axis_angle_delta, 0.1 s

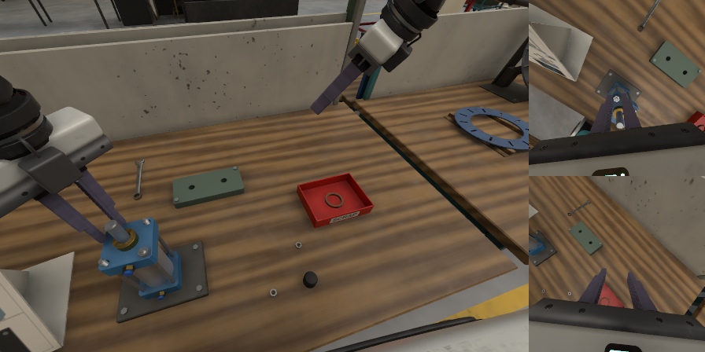R 539 -226 260, 35 35 -87, 70 -71 0, 50. L 361 188 194, 0 0 -100, 75 -66 0, 21. Base. Camera 147 -16 493, 66 -14 -74, -20 -98 0

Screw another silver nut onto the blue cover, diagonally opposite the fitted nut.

right position: 0.0 0.0 -0.1
left position: 0.0 0.0 -0.1; rotation: -0.03 -0.05 1.00 1.2; gripper: 0.0
base: 0.0 0.0 0.0
